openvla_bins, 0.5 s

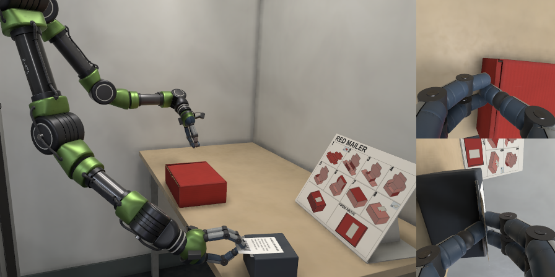R 79 271 898, 99 0 12, 3 -97 -24, 0, tips 0 -7 144, 12 5 146, -12 5 146. L -55 24 1580, 30 95 1, 29 -8 -95, 0, tips 0 2 144, 12 -3 146, -12 -4 146. Base. Camera 553, 2 -97 -24

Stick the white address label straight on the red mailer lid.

128 123 126 126 122 148 0 128 128 128 128 128 128 128 128 128 128 128 128 128 128 128 0 128 128 128 128 128 128 128 128 128 128 128 128
